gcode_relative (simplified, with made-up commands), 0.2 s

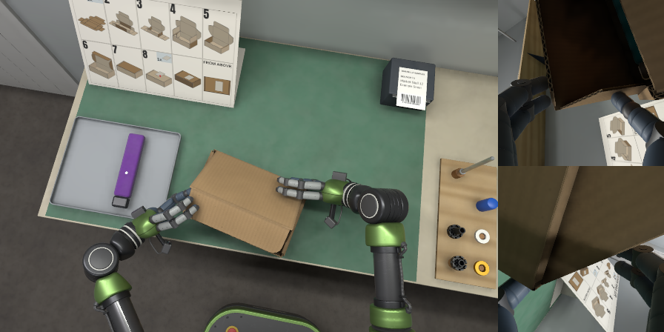R 603 61 856, 8 93 -35, -38 35 86, 72, tips 0 -45 145, 12 44 147, -12 44 146. L 515 281 899, 62 -75 21, 51 19 -84, 67, tips 0 43 146, 12 -41 146, -12 -41 147. Base. Camera 391 128 1760, 25 4 -97, 19 -98 1

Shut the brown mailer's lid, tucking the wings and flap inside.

T1 G91 G1 X-0.7 Y-0.9 Z0.3 A0.1 B-0.5 C0.0 S72.4
T2 G91 G1 X0.5 Y13.1 Z11.3 A-0.5 B0.5 C0.1 S64.6
